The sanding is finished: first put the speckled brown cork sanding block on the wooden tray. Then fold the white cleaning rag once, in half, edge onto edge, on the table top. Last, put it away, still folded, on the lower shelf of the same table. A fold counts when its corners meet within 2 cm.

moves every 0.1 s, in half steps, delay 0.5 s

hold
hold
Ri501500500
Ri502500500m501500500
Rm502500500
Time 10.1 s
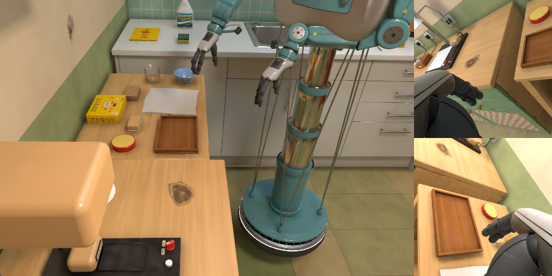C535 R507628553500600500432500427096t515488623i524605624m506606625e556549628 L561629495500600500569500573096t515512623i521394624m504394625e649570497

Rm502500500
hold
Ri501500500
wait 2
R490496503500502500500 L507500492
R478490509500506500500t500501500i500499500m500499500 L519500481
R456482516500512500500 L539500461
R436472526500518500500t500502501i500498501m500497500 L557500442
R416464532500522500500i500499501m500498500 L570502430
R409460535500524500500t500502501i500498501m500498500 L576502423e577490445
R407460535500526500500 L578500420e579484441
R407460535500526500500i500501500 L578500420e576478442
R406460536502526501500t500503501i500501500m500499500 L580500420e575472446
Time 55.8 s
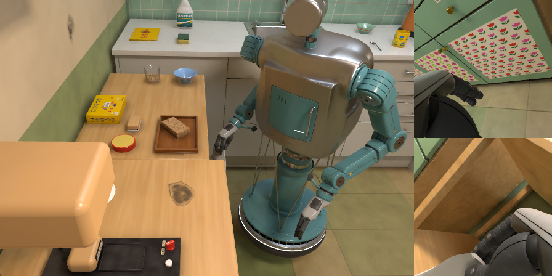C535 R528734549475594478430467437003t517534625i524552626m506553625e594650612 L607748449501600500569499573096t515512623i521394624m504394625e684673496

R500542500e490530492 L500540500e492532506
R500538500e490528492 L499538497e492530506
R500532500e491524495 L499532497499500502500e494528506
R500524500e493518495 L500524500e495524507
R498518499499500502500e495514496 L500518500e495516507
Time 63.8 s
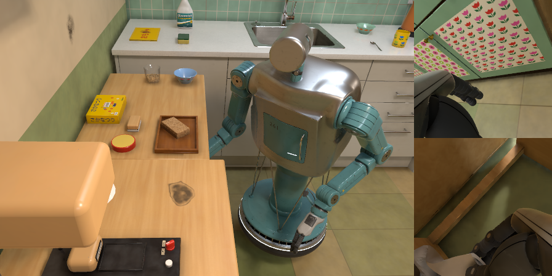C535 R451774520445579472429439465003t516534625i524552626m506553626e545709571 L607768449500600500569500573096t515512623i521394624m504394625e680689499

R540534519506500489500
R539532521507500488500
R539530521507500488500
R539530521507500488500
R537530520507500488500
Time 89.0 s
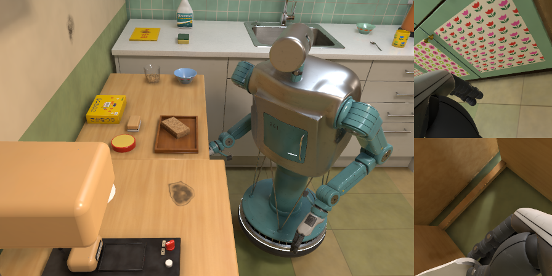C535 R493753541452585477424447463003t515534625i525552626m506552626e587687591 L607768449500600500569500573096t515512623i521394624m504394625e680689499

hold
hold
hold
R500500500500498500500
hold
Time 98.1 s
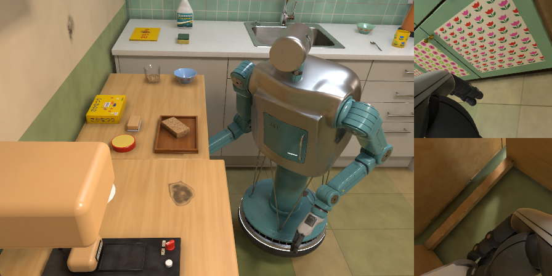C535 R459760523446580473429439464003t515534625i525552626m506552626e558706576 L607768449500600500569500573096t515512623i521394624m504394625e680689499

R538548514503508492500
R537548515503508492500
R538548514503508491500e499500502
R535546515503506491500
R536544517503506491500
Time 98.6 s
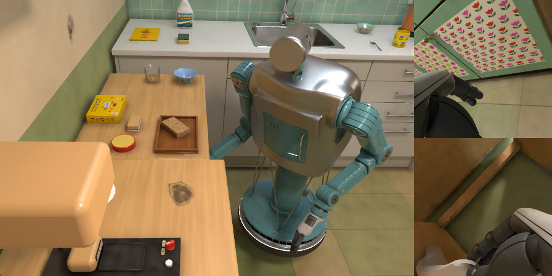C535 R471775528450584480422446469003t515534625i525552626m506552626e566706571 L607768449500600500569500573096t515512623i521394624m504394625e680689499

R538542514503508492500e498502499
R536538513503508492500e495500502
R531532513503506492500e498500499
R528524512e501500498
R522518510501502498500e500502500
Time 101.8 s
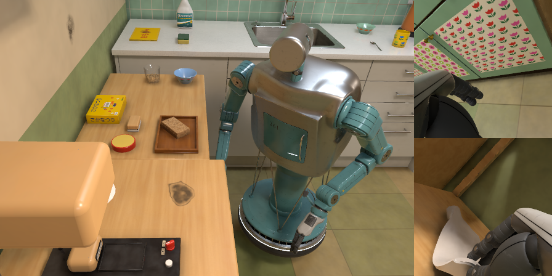C535 R484789533456589487415454474003t514534625i525552626m506552625e536700590 L607768449500600500569500573096t515512623i521394624m504394625e680689499

R448454479497490509500
R446454479497492509500
R446456479495492507500
R448456479495492507500
R449456477497490508500
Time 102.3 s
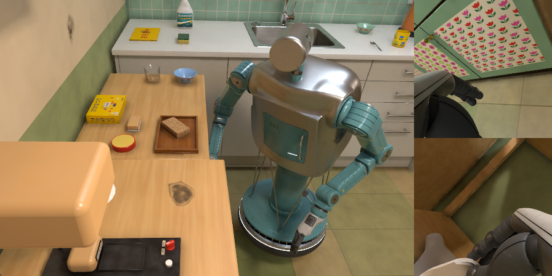C535 R473776529452586482420449469003t515534625i525552626m506552625e530696594 L607768449500600500569500573096t515512623i521394624m504394625e680689499

R450456474497492508500e463486495
R463464466497494508500
R485476454498494506500
R504488446
R518498445
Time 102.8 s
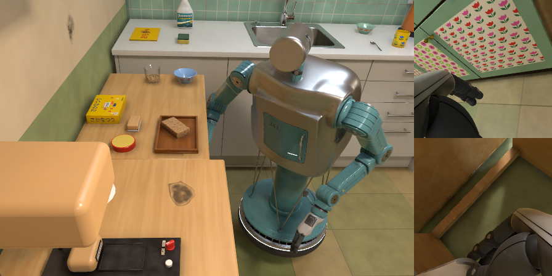C535 R457763522448581475427442465003t515534625i525552626m506552625e520692595 L607768449500600500569500573096t515512623i521394624m504394625e680689499

R532510452498502499500
R538518460499504497500
R543530475501506496500
R544538490504508495500
R544544503504510495500
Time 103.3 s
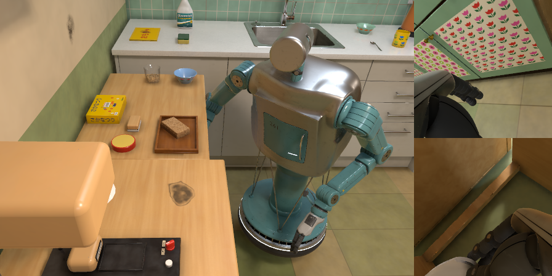C535 R452756511446579471431438462003t515534625i525552626m506552625e517694590 L607768449500600500569500573096t515512623i521394624m504394625e680689499

R544544507503512492500
R543544509503512492500
R543546509503512492500
R541546510503512492500
R539544510503512492500
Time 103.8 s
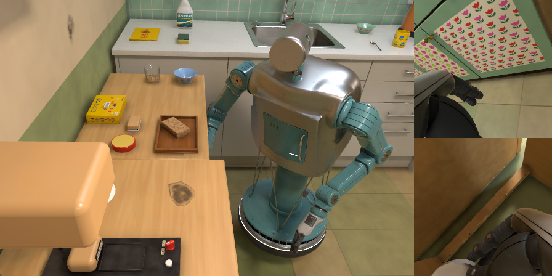C535 R463763504447581475427441465003t515534625i525552626m506552625e525701584 L607768449500600500569500573096t515512623i521394624m504394625e680689499

R537542509503512492500
R538540507503510492500
R536540507503510492500
R533542508503510492500e516510474
R533542508503512492500e514510473
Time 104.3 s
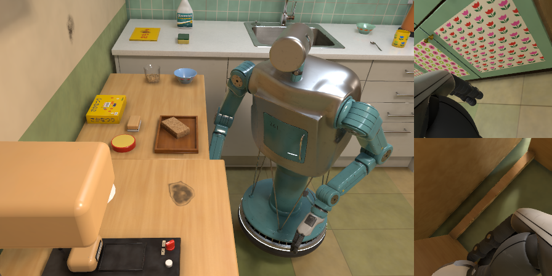C535 R473774506449584481421446471003t514534625i525552626m506552625e532704580 L607768449500600500569500573096t515512623i521394624m504394625e680689499

R533540508503512492500
R533538508503510492500
R530536506502508494500
R528532506501506496500
R525524507
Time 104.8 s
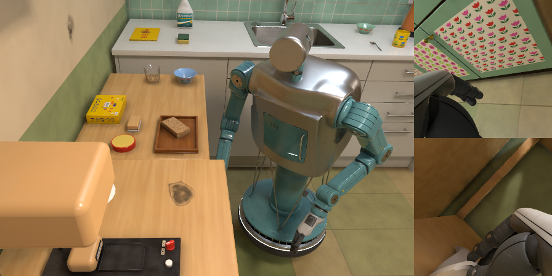C535 R483786509454588489415452479002t514534625i525552626m506552625e539708572 L607768449500600500569500573096t515512623i521394624m504394625e680689499

R517514506501502498500
hold
hold
R500500500
hold
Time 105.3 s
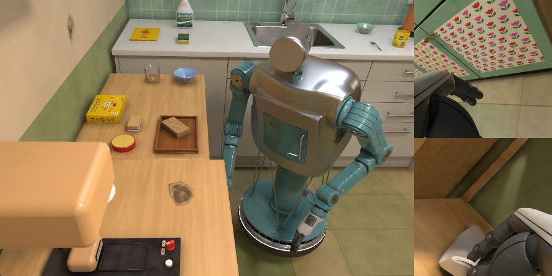C535 R492796511457590493411457485002t514534625i525552626m506551625e544710566 L607768449500600500569500573096t515512623i521394624m504394625e680689499

R502500501500504500500
R503502499501510498500
R503502497499520497500
R503500497499526497500
R503498497501530498500
R503500497501530498500
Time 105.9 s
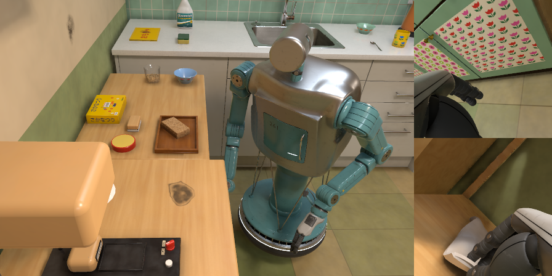C535 R493797512458590494411457486003t514534625i525552626m506551625e544710566 L607768449500600500569500573096t515512623i521394624m504394625e680689499

R505500498500524500500
R503500499500518500500
hold
R500502500
hold
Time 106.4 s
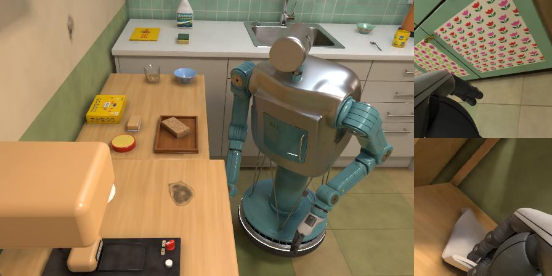C535 R494797511459591502409459505003t513534625i525551626m506551625e547711560 L607768449500600500569500573096t515512623i521394624m504394625e680689499

hold
R499484504502500501500
R497466508501500503500
R493450512502498505500
R493438514501498509500e506494555
R494430517501498509500
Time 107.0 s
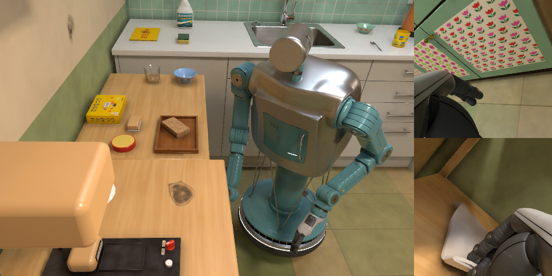C535 R495797511459591507410459515002t513534625i525551626m506551625e549711554 L607768449500600500569500573096t515512623i521394624m504394625e680689499

R497430520502498507500e500488559
R500428523502498507500e500486559
R503426527500498506500e504484559
R507424528500498506500e509482557
R506424530502498507500e508480554
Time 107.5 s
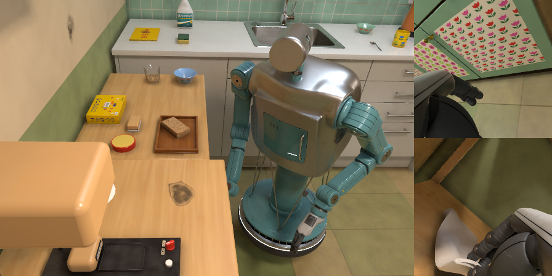C535 R493787513456590507411456513002t513534625i525551626m506552625e551710563 L607768449500600500569500573096t515512623i521394624m504394625e680689499

R508426531502498507500e507478551
R508426531500500506500
R506424530500500506500
R506424530502498507500
R508426531502498507500
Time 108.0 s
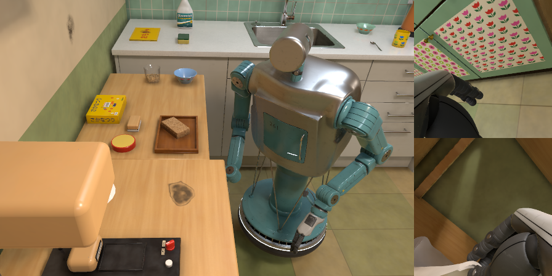C535 R494767520452587507413451512002t513534625i525551626m506552625e552706579 L607768449500600500569500573096t515512623i521394624m504394625e680689499

R507430528
R505442523501500504500
R505458517
R503478510501500503500
R501492503501500503500
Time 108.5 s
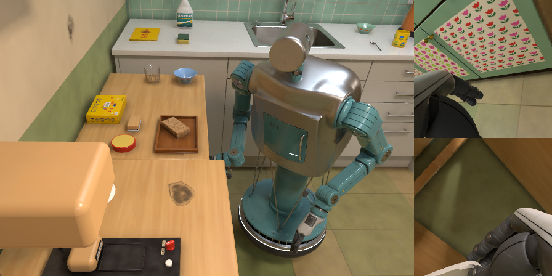C535 R496747528447585506416447510002t513534625i525551626m506552625e554700592 L607768449500600500569500573096t515512623i521394624m504394625e680689499

hold
hold
hold
hold
hold
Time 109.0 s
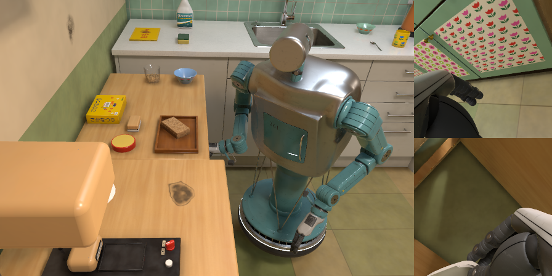C535 R497734533445583506417444509002t513534625i525551626m506552625e556695599 L607768449500600500569500573096t515512623i521394624m504394625e680689499

hold
hold
hold
hold
hold
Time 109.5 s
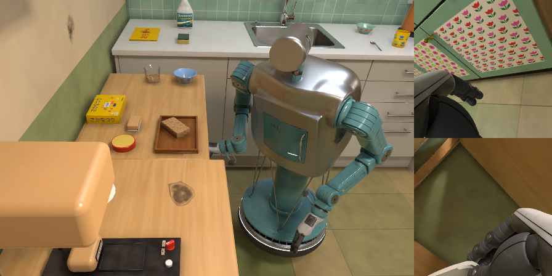C535 R497734533444583507418444509002t513534625i525551626m506552625e556695599 L607768449500600500569500573096t515512623i521394624m504394625e680689499

hold
hold
hold
hold
hold
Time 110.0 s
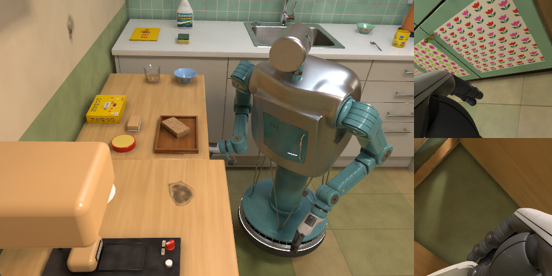C535 R497734533444583507418444509002t513534625i525551626m506552625e556695599 L607768449500600500569500573096t515512623i521394624m504394625e680689499

hold
hold
hold
hold
hold
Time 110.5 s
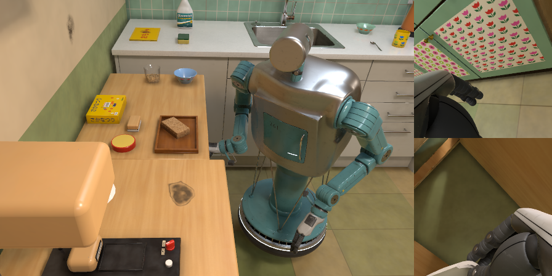C535 R497734533444583507418444509002t513534625i525551626m506552625e556695599 L607768449500600500569500573096t515512623i521394624m504394625e680689499

hold
hold
hold
hold
hold
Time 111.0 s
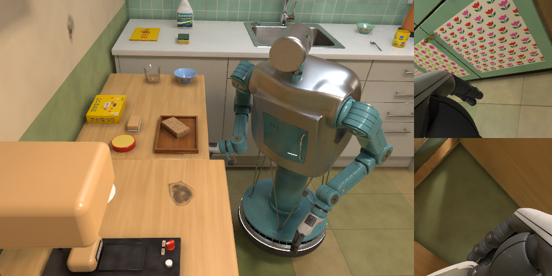C535 R497734533444583507418444509002t513534625i525551626m506552625e556695599 L607768449500600500569500573096t515512623i521394624m504394625e680689499

hold
hold
hold
hold
hold
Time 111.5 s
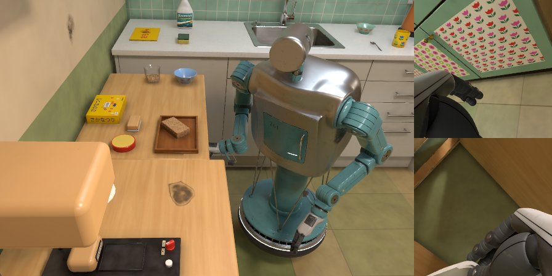C535 R497734533444583507418444509002t513534625i525551626m506552625e556695599 L607768449500600500569500573096t515512623i521394624m504394625e680689499

hold
hold
hold
hold
hold
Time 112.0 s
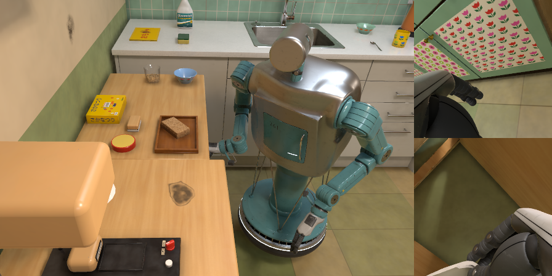C535 R497734533444583507418444509002t513534625i525551626m506552625e556695599 L607768449500600500569500573096t515512623i521394624m504394625e680689499

hold
hold
hold
hold
hold
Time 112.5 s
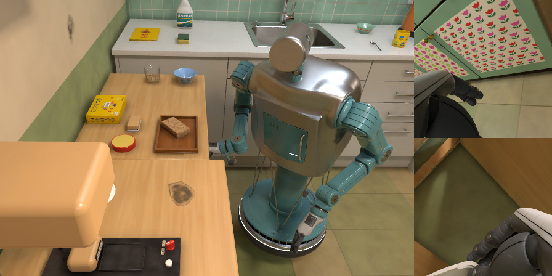C535 R497734533444583507418444509002t513534625i525551626m506552625e556695599 L607768449500600500569500573096t515512623i521394624m504394625e680689499

hold
hold
hold
hold
hold
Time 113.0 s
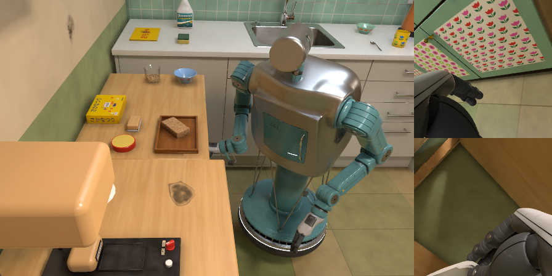C535 R497734533444583507418444509002t513534625i525551626m506552625e556695599 L607768449500600500569500573096t515512623i521394624m504394625e680689499

hold
hold
hold
hold
R496500499500498500500
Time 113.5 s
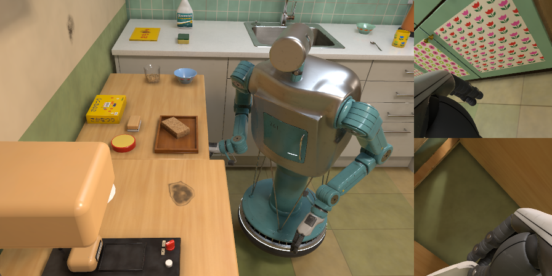C535 R497734533444583507418444509002t513534625i525551626m506552625e556695599 L607768449500600500569500573096t515512623i521394624m504394625e680689499

R489500494500494500500e497498503
R481500489499488502500e503496503
R474498484499484502500e512496502
R466498483499478502500e517492506
R461496484499472502500e522488510
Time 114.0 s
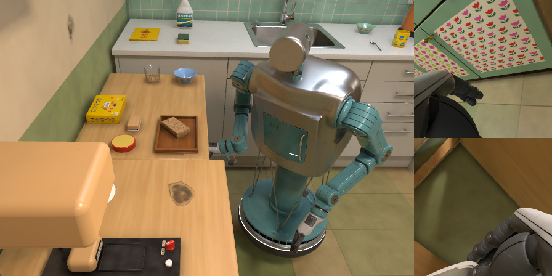C535 R497734533444583507418444509002t513534625i525551626m506552625e556695599 L607768449500600500569500573096t515512623i521394624m504394625e680689499

R462494486499468502500e521486512
R465496490499466502500e520484516
R470498496499464504500e521480518
R478498503499462504500e520474520
R486500510499462504500e517472523
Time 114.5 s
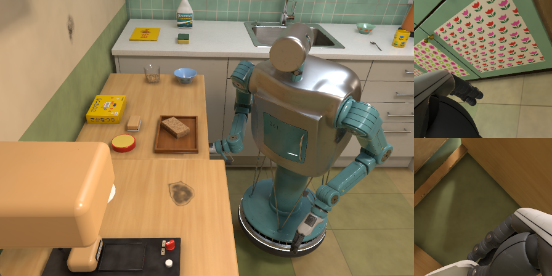C535 R490734529443582498418443497002t513534625i525551626m506552625e558693600 L607768449500600500569500573096t515512623i521394624m504394625e680689499

R492502516499464504500e515472522
R500504519499468502500e516474521
R503504520497474501500e519480511
R505504517497482501500e527492497
R505504510500488500500e527500489
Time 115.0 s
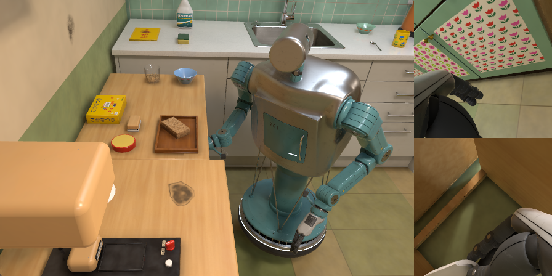C535 R483733527444581482423441475002t514534625i525551626m506552625e563689604 L607768449500600500569500573096t515512623i521394624m504394625e680689499

R504502506e519502490
R501500503500498500500e510500497
Re503500499
hold
R500500500
